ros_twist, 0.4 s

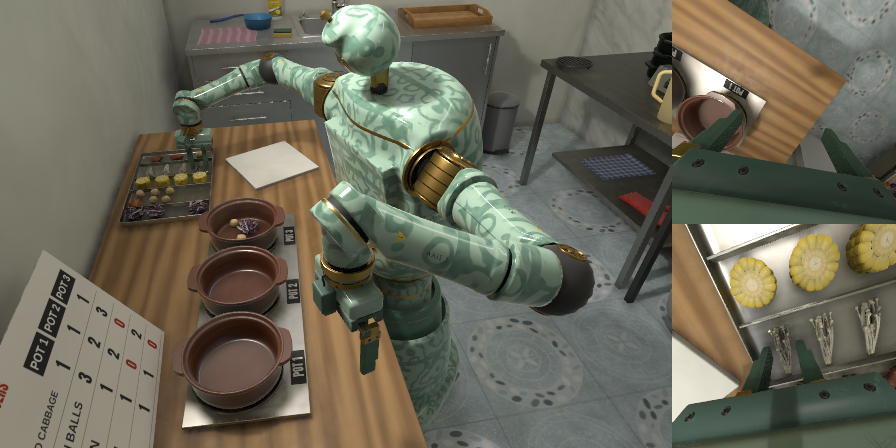R 412 -617 18, 0 -1 -100, 94 -34 0, 33. L 400 421 253, 0 0 -100, 0 100 0, 110. Base. Camera 613 823 794, -35 -72 -60, -89 45 -1

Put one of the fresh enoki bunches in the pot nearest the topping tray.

right_twist: {linear: {x: 0.001, y: 0.000, z: -0.001}, angular: {x: 0.00, y: 0.00, z: 0.00}}
right_gripper: {position: 0.030}
left_twist: {linear: {x: 0.000, y: 0.000, z: 0.000}, angular: {x: 0.00, y: 0.00, z: 0.00}}
left_gripper: {position: 0.110}
cmd_vel: {linear: {x: 0.000, y: 0.000}, angular: {z: 0.000}}
